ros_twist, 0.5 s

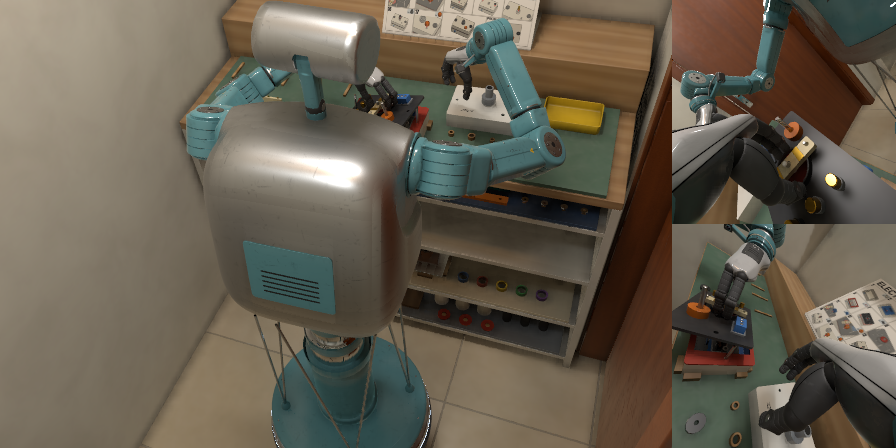R 570 -171 965, 0 0 -100, 71 71 0, 60, tips 15 9 124, 21 84 126, 4 84 125. L 517 20 920, 0 -28 -96, 36 90 -26, 46, tips 15 -15 124, 21 -78 125, 4 -76 125. Base. Camera -765 -413 1984, 60 29 -74, 32 -94 -10

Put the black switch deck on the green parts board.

right_twist: {linear: {x: 0.000, y: 0.000, z: 0.000}, angular: {x: 0.00, y: 0.00, z: 0.00}}
right_gripper: {position: 0.060}
right_thumb: {thumb_x: 0.000, thumb_y: 0.000, thumb_z: 0.000}
right_index: {index_x: 0.000, index_y: 0.000, index_z: 0.000}
right_middle: {middle_x: 0.000, middle_y: 0.000, middle_z: 0.000}
left_twist: {linear: {x: 0.001, y: -0.001, z: 0.007}, angular: {x: 0.02, y: -0.02, z: 0.01}}
left_gripper: {position: 0.023}
left_thumb: {thumb_x: -0.001, thumb_y: -0.006, thumb_z: -0.001}
left_index: {index_x: 0.000, index_y: 0.005, index_z: 0.000}
left_middle: {middle_x: -0.001, middle_y: 0.005, middle_z: 0.000}
cmd_vel: {linear: {x: 0.000, y: 0.000}, angular: {z: 0.000}}
